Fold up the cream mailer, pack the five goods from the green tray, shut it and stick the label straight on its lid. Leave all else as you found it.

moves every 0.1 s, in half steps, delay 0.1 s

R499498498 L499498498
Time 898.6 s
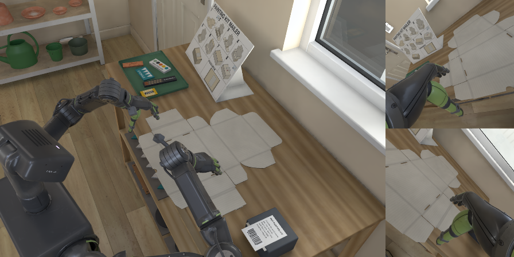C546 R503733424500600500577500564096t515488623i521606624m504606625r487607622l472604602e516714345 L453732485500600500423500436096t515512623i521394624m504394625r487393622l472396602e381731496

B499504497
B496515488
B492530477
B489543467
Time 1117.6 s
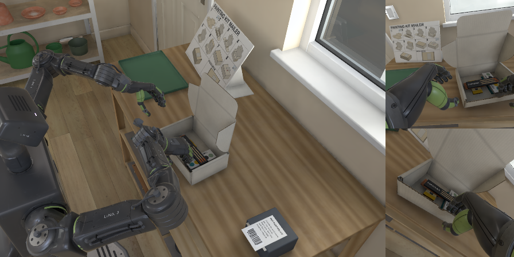C546 R485747454506600504585493553031t515524625i521570625m504570625r488570621l472573609e481685365 L463725501546581464428510432052t515487624i522420626m504420625r488419622l473417609e359702534

L511504614456482468500
L529506604461484471500
L550506585471486476500
L567506566482490485500e548500505
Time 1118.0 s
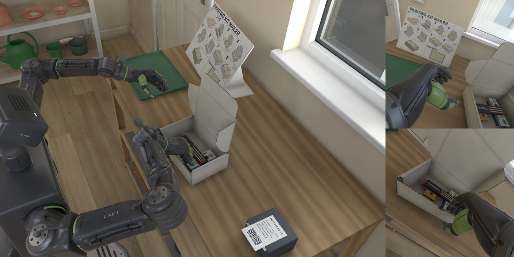C546 R485747454506600504585493553031t515524625i521570625m504570625r488570621l472573609e481685365 L467725525567554450439502421052t515487624i522420626m504420625r488419622l473417609e344712534

L581508547489496493500
L585508535497498497500
L587512526499498498500
L587510521
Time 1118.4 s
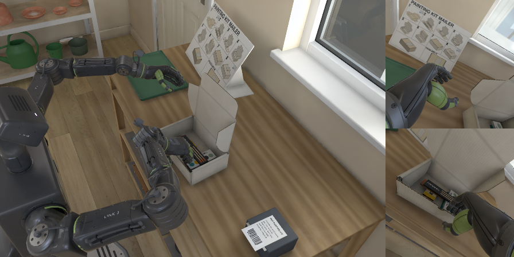C546 R485747454506600504585493553031t515524625i521570625m504570625r488570621l472573609e481685365 L487728537572546448441500419052t515487624i522420626m504420625r488419622l473417609e362712534

L578512501
L563510473
L547510452e545492489
L536508444e535488490
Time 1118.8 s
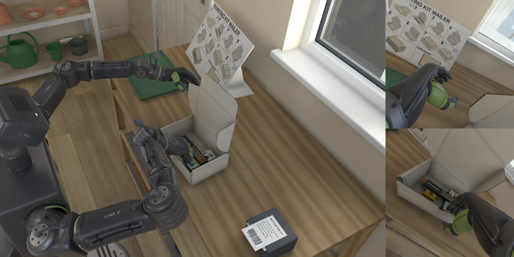C546 R485747454506600504585493553031t515524625i521570625m504570625r488570621l472573609e481685365 L500731535572546448441500419052t515487624i522420626m504420625r488419622l473417609e374714533

L523504454
hold
hold
hold
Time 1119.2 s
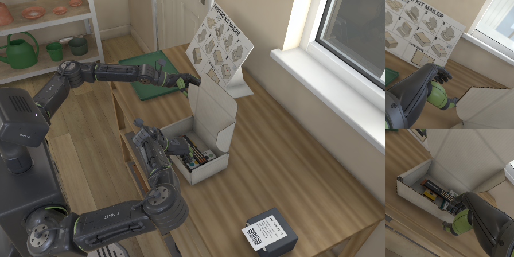C546 R485747454506600504585493553031t515524625i521570625m504570625r488570621l472573609e481685365 L504732529572546448442500419052t515487624i522420626m504420625r488419622l473417609e379712531

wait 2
R499498496 L499498496
R498498494 L500498494
R498496494
hold
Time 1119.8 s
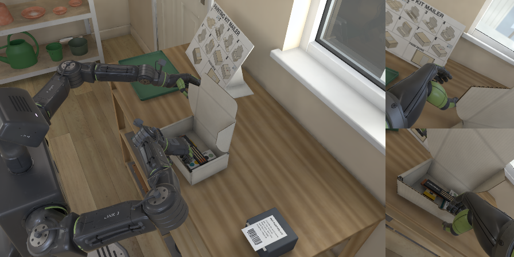C546 R485747454506600504585493553031t515524625i521570625m504570625r488570621l472573609e481685365 L504732528572547448442500419052t515487624i522420626m504420625r488419622l473417609e379712531

Lt501500500
hold
Rt500506500i500497501m500495500r500496500l500495500
Lt501500500
Ri500496500m500494500r500496500l500495500
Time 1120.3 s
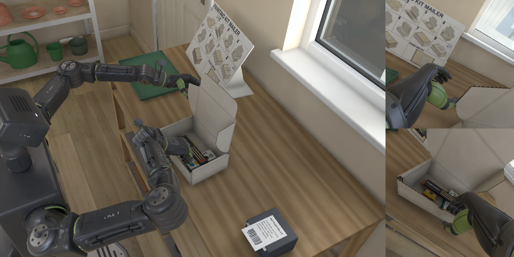C546 R485746454506600504585493553024t515527625i521568626m504566626r488568621l472569609e481685365 L504732528572547448441500419052t515487624i522420626m504420625r488419622l473417609e379712531

Rt500505500i500493500m500494500r500496500l500495500
Rt500504500i500493500m500494500r500496500l500495500
Rt500505500m500494500r500496500l500494500
Rt500505500i500493500m500494500r500496500l500494500
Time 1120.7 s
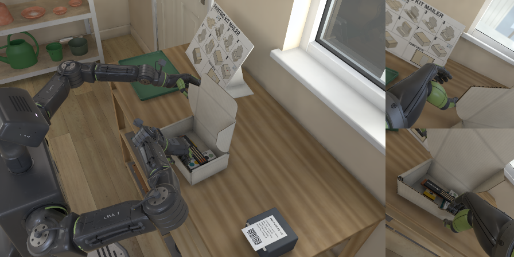C546 R485746454506600504585493553012t515533625i521561626m504559626r488563621l472563609e481685365 L504732528572547448441500419052t515487624i522420626m504420625r488419622l473417609e379712531

Rt500505500i500493500m500494500r500496500l500494500
Rt499505499i500493499m500499499r500496500l500494500
Rt499505500i500493499r500496500l500494500
Rt500505500i500498500r500496500l500495500
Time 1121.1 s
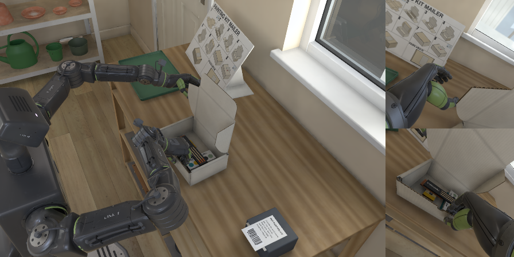C546 R485746454506600504585493553002t515538624i521555626m504556625r488558621l472556609e481685365 L504732528572547448442500419052t515487624i522420626m504420625r488419622l473417609e379712531

Rt500504500r500495500
Rt502512495i499491496m500496499r500492500l500497500
Rt503526487i499483492m500492497l501498499
Rt505536478i498477488m501490495r501495498l501497499
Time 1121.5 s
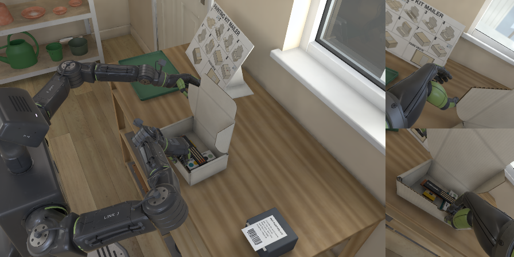C546 R485746454506600504585493553000t515540624i521553626m504554624r487553622l472553610e481685365 L504732528572547448442500419052t515487624i522420626m504420625r488419622l473417609e379712531

Rt505535479i498479489r501494497l501497499
Rt505536480i496479490m501493497r501494497l500498499
Rm500493497r501495498l501498499
hold
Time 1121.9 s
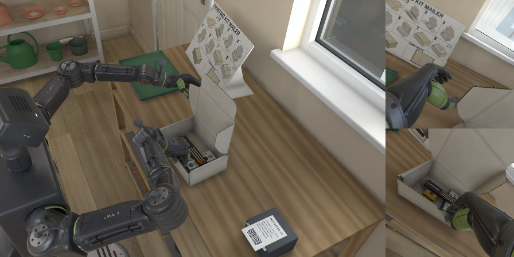C546 R485747454506600504584493553000t515541624i521553626m505553624r488552622l472552609e481685365 L504732528572547448442500419052t515487624i522420626m504420625r488419622l473417609e379712531

R501500496i498478489
R499506498
R499512498 L497498492
R499522498 L482496479
R499530498 L465494465
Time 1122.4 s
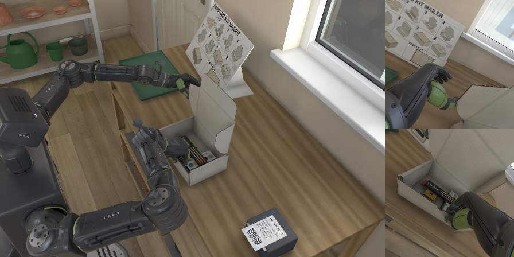C546 R485747454506600505584492553000t515541624i521552626m505553624r488552622l473552609e481686365 L503732527572547448442500419052t515486624i522420626m504420625r488419622l473417609e379712531

R499530498 L464490455500502500500t500501500
L474490448500508500500
L492486444500516500500
L509480444500524500500t502504501
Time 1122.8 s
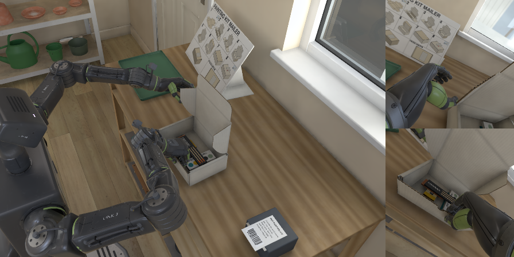C546 R484747454507600505584491553000t515541624i521552625m505552623r488552621l472551609e481686365 L496730518570547446439500421049t513484624i522420626m504420625r488419622l473417609e372713533

L523476450501528502500t502505501
L535472459499530503500t503506501
L544470466497530503500t504506500
L551474475496526506500
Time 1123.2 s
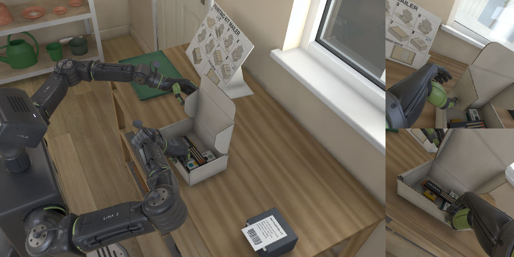C546 R485747454507600505584491553000t515541624i521552625m505552623r488552621l472551609e481686365 L501724507555547431422499438053t513488625i522420626m504420625r488419622l473417609e381711531

L558480483494520508500t505502500
L556488490493512511500
L536496494494506506500t504498500
L514498497t503496500
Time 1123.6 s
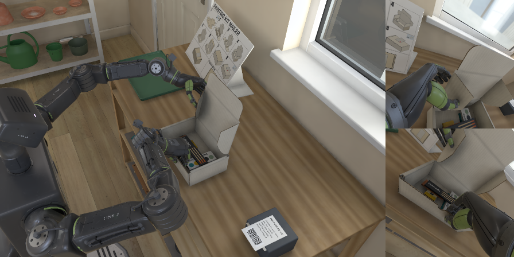C546 R485747454507600505584491553000t515541624i521552626m505552623r488552621l473551609e481686365 L511721504543546423415491447057t515492624i522420626m504420625r488419622l473417609e395712525

L503498501500498500500t503495500
Lt502495500
Lt502494500
Lt502494500
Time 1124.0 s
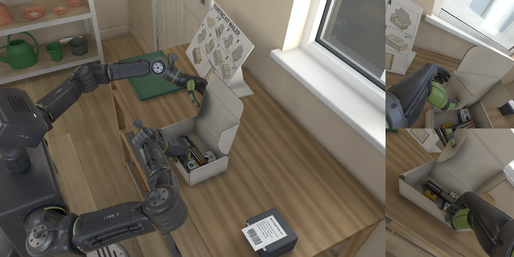C546 R485747454507600505584491553000t515541624i521552626m505553623r488552621l473551609e481686365 L511721504544546423416492447055t516490624i522420626m504420625r488419622l473417609e395712525

Lt500499500i499505500m500505500r500505500l500504500
Lt499500500
Li500505500m500505500
Li500506500m500505500r499505500l500504500
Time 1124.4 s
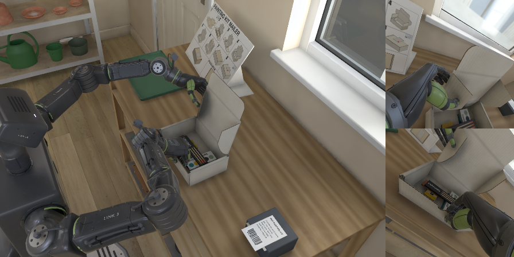C546 R485747454507600505584491553000t515541624i521552626m505553623r488552621l473551609e481686365 L511720504544546423416492447051t515490624i521425626m504424625r488424622l473421609e395712525

Lt500499500i500506500m500505500r499505500
Li500506500m500505500r500505500l500504500
Li500506500m500505500r500505500l500504500
Li500506500m500505500r500505500
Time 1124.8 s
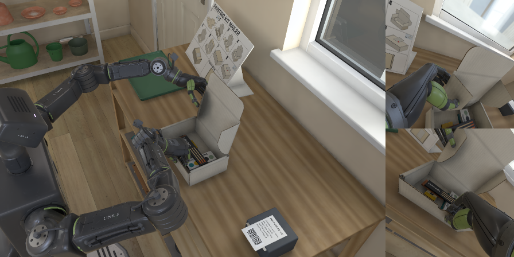C546 R485747454507600505584491553000t515541624i521552626m505553623r488552621l473551609e481686365 L511720504544546423416492447046t515491624i521431626m504430625r487429622l473425609e395712525

Li500506500m500505500r500505500l500504500
Li500506500m500505500r500505500l499504500
Li500506500m500505500r500505500l499504500
Li500506500m500505500r500505500l500505500
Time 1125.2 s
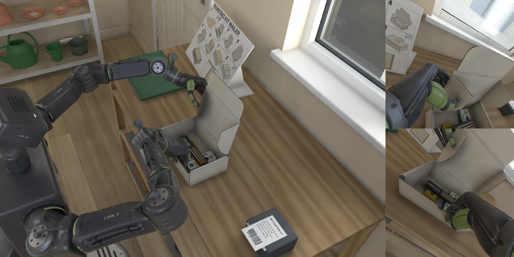C546 R485747454507600505584491553000t515541624i521552626m505553623r488552621l473551609e481686365 L511721504544546423416491447039t515491624i521438626m504436625r487435622l473429609e395712525

Li500507499m500505500r500505500l500505500
Li500507499m500505500r500505500l500506500
Li500506500m500505500r500505500l500506500
Li500504500m500505500r500505500l500506500
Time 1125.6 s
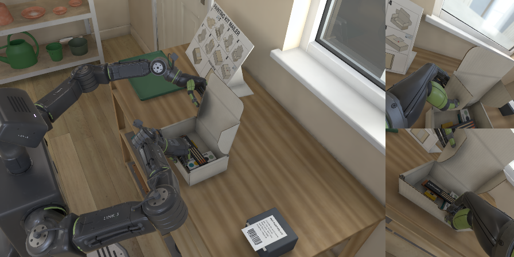C546 R485747454507600505584491553000t515541624i521552626m505553623r488552621l473551609e481686365 L511721504544546423416491447032t515491624i521447626m504443625r487442622l472437609e395712525

Li500503500m500505500r500505500l500506500
Lm500505500r500505500l500506500
Lt501485499i500505498m500501499r500508500l500510500
hold
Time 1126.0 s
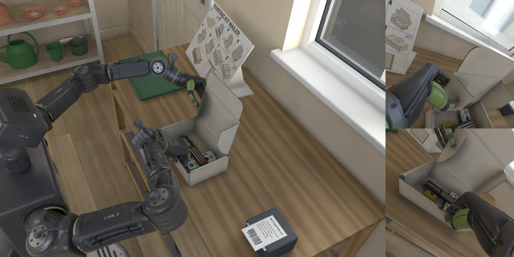C546 R485747454507600505584491553000t515541624i521552626m505553623r488552621l473551609e481686365 L511721504544546423416491447027t515491624i521449626m504448625r487448622l472445610e395712525

Lt501484499i499506498m500501499l500507499
Lt501489499i499508498m500503500
Lt500489499i499509497m500504500r501503499
Lt500488498i499510496m500504499
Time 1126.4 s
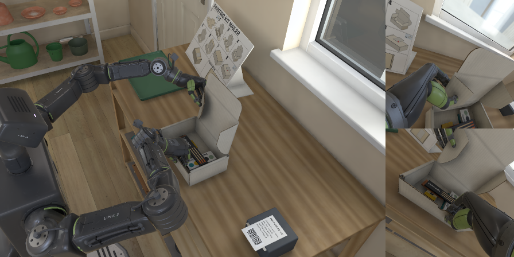C546 R485747454507600505584491553000t515541624i521552626m505553623r488552621l473551609e481686365 L511721504544546423416492447014t515481624i521454624m504450625r487453622l472452609e395712525

Lt500487498m500505499
Lt501486498m500505499
Lt501486498
Lt501486497i500504498m500504499
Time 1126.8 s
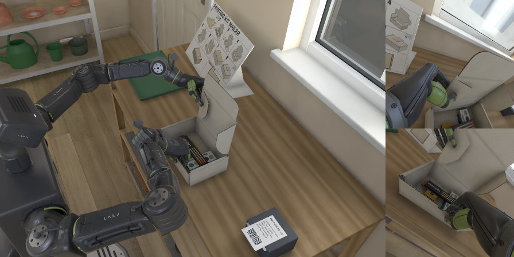C546 R485747454507600506584491553000t515541624i521553626m505553623r488552621l473551609e481686365 L511721504544546423416491447004t515475624i520457623m504455624r488455621l472452609e395712525

Lt501485497i500505498
Lt501484496i499507497m500503499
Lt501482496
Lt501482495i499508496m501504498r500501499
Lt501481494i501510495
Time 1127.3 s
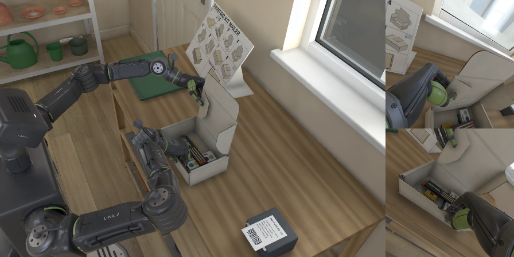C546 R485747454507600506584491553000t515541624i521553626m505553623r488552621l473551609e481686365 L511720504544546423416492447002t515473624i518456623m504456624r488455621l472452609e395712525

Lt501480494i501511495m501505497
Lt501479493i501512494m501506496
Lt501478493m501507496
L497500499501502497500t501477492
L481496487509506489500t501476492m500507496
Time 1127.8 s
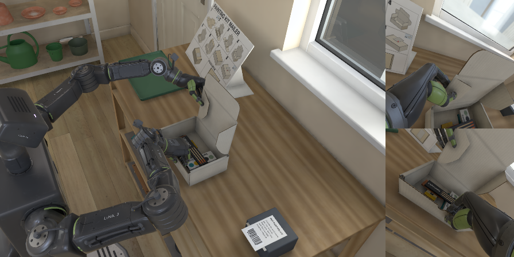C546 R485747454507600506584491553000t515541624i521552626m505553623r488552621l473551609e481686365 L511721504544546423416492447001t515472624i520456623m504456624r488455620l472452609e394712525

L465494476516510480500t501475491r500502499e455504522
L458496474520508477500t502474491i499513493m502508495
L456500475521504474500t502473490m502509494
L460508475521500474500t502472490r501503498
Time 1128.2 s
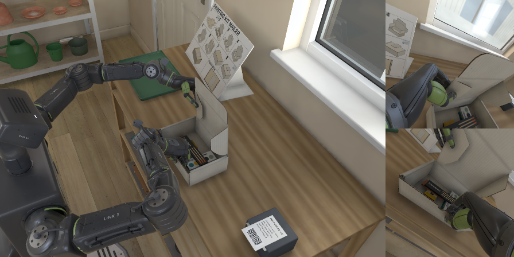C546 R485747454507600505584491553000t515541624i521552626m505552623r488552621l473551609e481687365 L504720500548549427414511451001t514472624i520456623m504455624r487454621l472452609e384713530

L465514478518500477500t502471489m501510493r501504498
L480512486510502486500
L494508494t503469488i499513493m501511493
hold
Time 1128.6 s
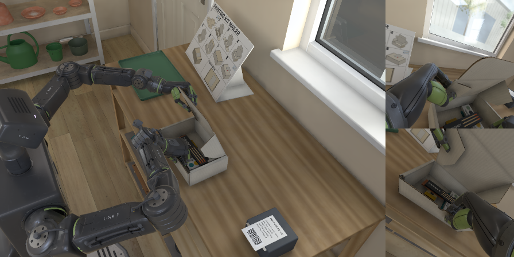C546 R485747454507600505584491553000t515541624i521552626m505552623r488552621l473551609e481687365 L499721496555549432417529453001t514472624i520457623m504455624r487453621l472452609e378714532

Lt504467486i498514492m501512492r502506497
R497526497t503526488i498485493m500495498r500497499
R499520496t501508497i499495498m500498499r500499500l500499500 Lt504465485m502513492r502507497
R501510496498500501500t500499500i501501500m500501500r500501500l500501500
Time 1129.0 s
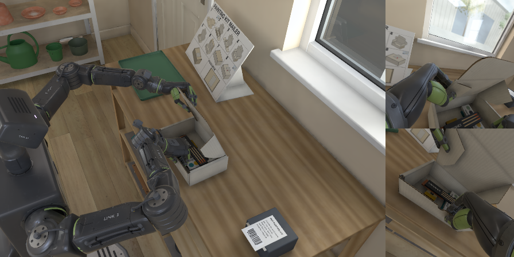C546 R485747454507600505584491553000t515541624i519553625m504553623r488552621l473551609e481687365 L498721496555549432416529454001t514472624i521457623m505455624r487453621l472452609e378714532

R503502497t500496500i502503500m500503500r500503500l500502500
R499490496t500495500i501507500m500506500r500507500l500504500
R488458489502500499500t500482500i500517499m500519501r500517500l499518501
R475428483t500470500i500527500m500524502r500528500l500527502 L496504495t504465484i498513493m502513491r502506496
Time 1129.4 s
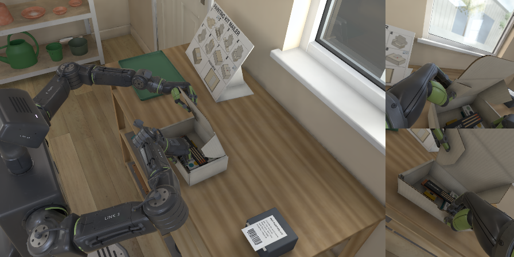C546 R485746454506600504584492553006t515536624i521557625m504557623r488557622l472554609e481685364 L499721497555549432416529454001t514472624i521457623m504455624r487454621l472452609e378714532

R461416479501502497500t500466500i500533500m500528502r500531501l501532500e478452484 L491506492503498497500
R451414481501506496500t500477500m500520501l500523499e473446490 L488510489506498494500
R451414479503506495500m500515500r500514499l500516496e470448491 L485514488508500493500i498515492
R455414479503506495500e469452489 L485516488508500493500
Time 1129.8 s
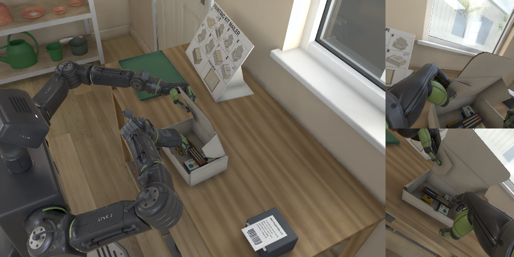C546 R476728450510599506585489551072t515502624i521591626m504587626r488589623l472589609e475674360 L497721496557548434418534454000t515471623i520456623m504455624r487454621l472452609e375713532

R466406486l501505498e468454494 L487518487506498494500
R477398495499504498500 L487520487505500496500
R493394504l500501500 L489522487503500497500t504465485i498513493m502514490r502507496
R503394509 L492522490504498499500
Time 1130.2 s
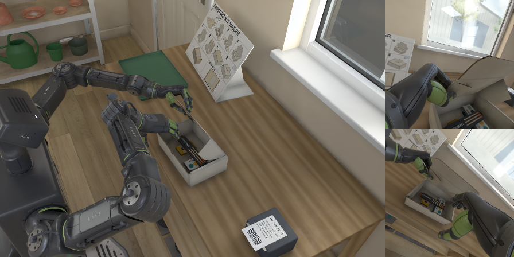C546 R470707447512599507587486548078t515500624i521593625m504593625r488594621l473595607e469665360 L494723494560548436421542456001t514471623i521457623m504455624r487453621l472452609e373717533

R509396514 L495518491
R515404520e472472522 Li498511494m502515490
R531428536501500497500e478480535 L503514497
R546454550e488494546 Li498510495r503509495
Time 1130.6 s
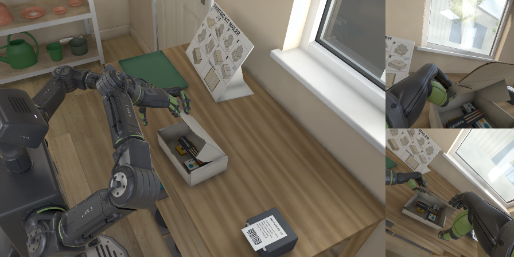C546 R473685452512599506587486548078t515500624i521593625m504593625r488594621l472595607e463660365 L493724493562548438422544456001t513472624i521458623m504455624r487453621l472452609e372719533

R557484557e498508551
R560506558501500497500
R559514556503500497500 Li498509495r502508496
R558516554
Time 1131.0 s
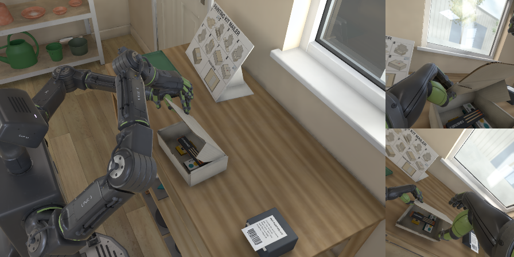C546 R483682463513599506587485548078t515500624i521593625m504593625r488594621l472595607e463661374 L493724493562548437422544456001t513472624i521458623m504455624r488453621l472452609e372719533

R558516554503500497500
R556518553 Lt506464484m502516489r500507496
R551522550
R542528543501500497500e494522544
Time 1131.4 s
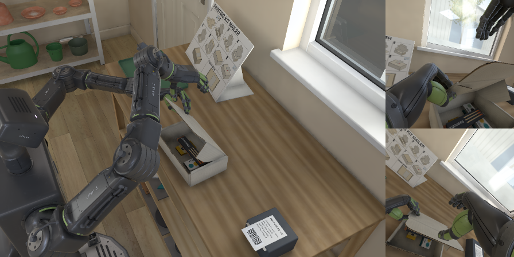C546 R497687477514599508586484548078t515500624i521593625m504593625r488594621l472595607e463669390 L493724493562548437422544456001t514472624i520457623m504455624r488453621l472452609e372719533

R518536521 Lr502508495
R496540501
R484538489
R480532484502500499500
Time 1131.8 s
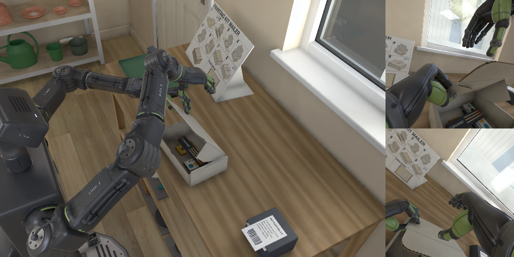C546 R500694481515599508586483548078t515500624i521593625m504593625r488594621l472595607e464671391 L493724493562548437422544456001t514472624i520457623m504455624r488453620l472452609e372719533

R485520488
hold
hold
hold
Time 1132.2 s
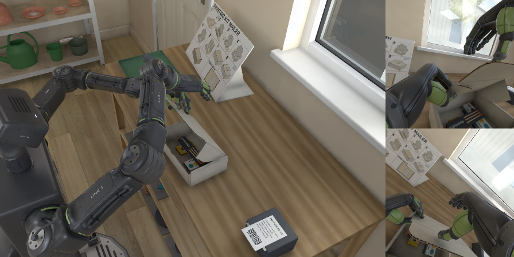C546 R497698479515598508586482548078t515500624i521593625m504593625r488594621l472595607e466671388 L493724493562548437422544456001t514472624i520457623m504455624r488453620l472452609e372719533

R483508487501496497500 L498514488497496505500m502517488r501507496
R466518474503492497500 L494512487497492505500
R466520474504494494500e509492463 L496508489
R472522480504498492500
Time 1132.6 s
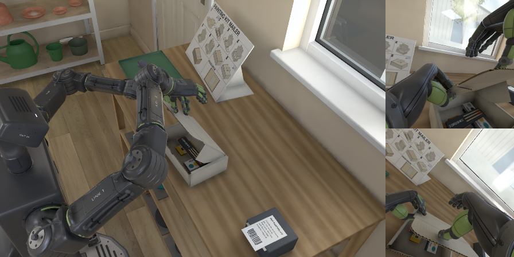C546 R492702476518598511584479550075t516503625i521593625m504593625r488594621l472595607e468670381 L492725492563548439423543454001t513473624i520458622m504455624r487452621l472452609e371723533

R476528485504500492500 L503504495497498503500t508463484i499507497
R481536487505500490500t499495499 L503502497
R487540487508500487500t499494499 L504498499i499504498r502509495
R492540490509500484500t499493499 Lt510460483i499502499
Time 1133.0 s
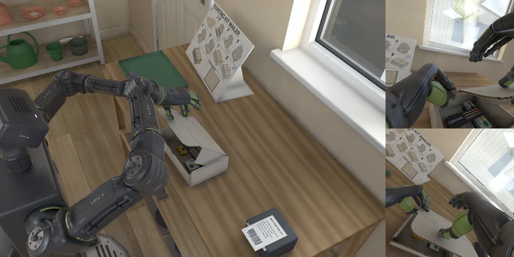C546 R488707474526595516582470549073t516504624i521593625m504593625r488594621l472595607e470670377 L492726492563549440423543454002t510475624i521461621m504455624r487450621l472452609e372725533

R500544494509500482500t498492499
R506544498510500480500e506510500 L502492499
R511538503511500482500t497494500 Lt512460483
R515530506509500482500t497495500 L501492497
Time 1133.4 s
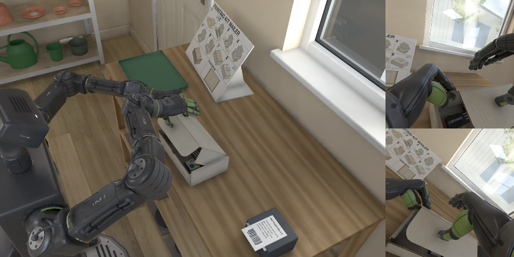C546 R489714474536591522578457546078t516499624i521593625m504593625r488594621l472595607e471672377 L493726492564548439423543453002t511474624i521460622m504455624r487450621l472452609e372725533

R515526508508500485500
R515522506508500487500t499499500
R514516504507500489500 L499498496497500505500t512461483i499504498m502517487r502509495
R511510503504500492500t501502500
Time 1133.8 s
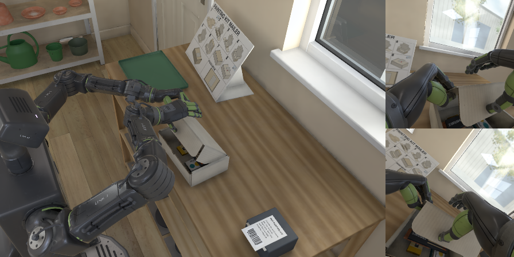C546 R493718476545585527573447544082t513495624i521593625m504593625r488594621l472595607e473675378 L493725492563548439423543453001t512473624i521459622m504454624r488451621l472452609e372724533

R507506502t501503500 L499500496
Rt501504501
Rt502505501
Rt502505501
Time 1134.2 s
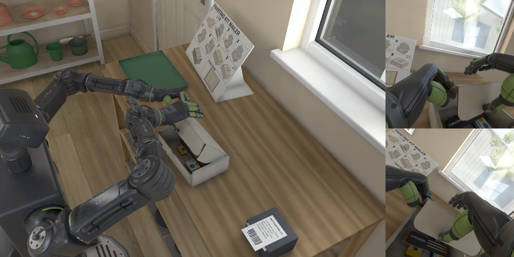C546 R493719476546584528572446544081t513497624i521593625m504593625r488594621l472595607e473675378 L493724492563548439422542453001t513473624i523459622m504454624r488451621l472452609e372723533

Lt512462482i497506497r501508495
Rt503505500
hold
Lt512462483i499509496r501507496
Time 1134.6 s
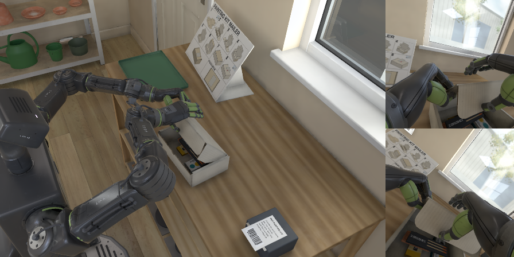C546 R493719476546584528572446544077t514500624i521593625m504593625r488594621l472595607e473675378 L493724492563548439422542453001t513472624i519457623m504454624r488451620l472452609e372723533

Rt503503501
R499504498503500497500 L494508494500498500500
R494508496504498492500t504502501 L488514489503496497500
R491512492506500492500 L485518488505496496500
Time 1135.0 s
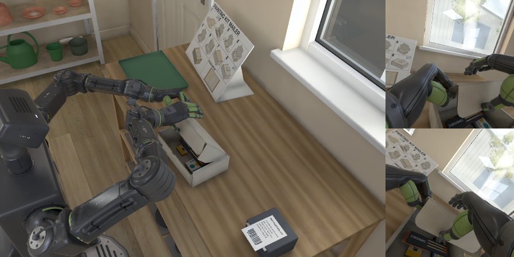C546 R493720476547583529571445543077t514501624i521593625m504593625r488594621l472595607e473676378 L492724492564547440423544453001t513472624i521458623m504454624r488451620l472452609e372724533

R489514491506500492500 L485522488506498498500
R489516491506500492500e500502506 L486524490
R489516493506500492500 L487526492501500502500
R490516495504502492500 L489528491
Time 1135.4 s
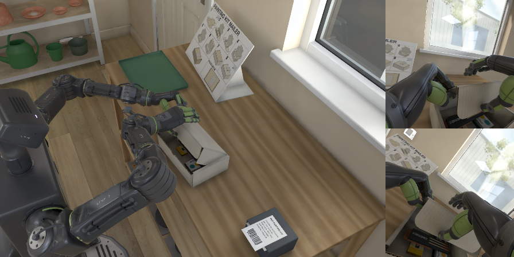C546 R491723474552579532567439542078t515500624i521593625m504593625r488594621l472595607e473676379 L490726491567547443426549454002t513472624i521458623m504453624r488449621l472452609e370729532

R491518497 L489532493499498503500
R493516498501500502500 L491534492t513462482i498507496r501509495
R497514499498500507500 L494534494497500505500
R503512501493500511500 L496534495
